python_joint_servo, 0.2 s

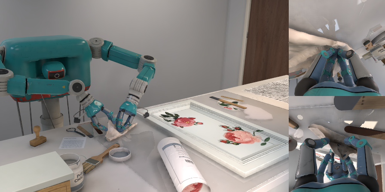R joints 80 22 -79 85 63 -47 -42, 514 90 44, 34 51 -79, -65 73 19, 50, tips 0 -32 123, 31 0 123, 0 32 123, -31 0 123. L joints 60 51 -65 89 -85 49 63, 537 139 21, 19 -59 -79, 93 36 -4, 0, tips 0 7 124, 7 0 125, 0 -7 125, -6 0 127. Torso joints 478. Camera 1605 -476 566, -78 54 -30, 57 82 1
right.servo_j([1.390, 0.385, -1.383, 1.475, 1.102, -0.824, -0.729])
right.gripper.move(0.050)
right.move_thumb(0.000, -0.032, 0.123)
right.move_index(0.031, 0.000, 0.123)
right.move_middle(0.000, 0.032, 0.123)
right.move_ring(-0.031, 0.000, 0.123)
left.servo_j([1.055, 0.886, -1.127, 1.556, -1.489, 0.854, 1.097])
left.gripper.move(0.000)
left.move_thumb(0.000, 0.007, 0.124)
left.move_index(0.007, 0.000, 0.125)
left.move_middle(0.000, -0.007, 0.125)
left.move_ring(-0.006, 0.000, 0.127)
torso.move(0.478)

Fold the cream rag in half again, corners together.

right.servo_j([1.392, 0.389, -1.382, 1.487, 1.098, -0.829, -0.720])
right.gripper.move(0.051)
right.move_index(0.032, 0.000, 0.123)
right.move_middle(0.000, 0.031, 0.123)
left.move_thumb(0.000, -0.002, 0.120)
left.move_index(-0.005, 0.000, 0.117)
left.move_middle(0.000, 0.005, 0.117)
left.move_ring(0.009, 0.000, 0.120)
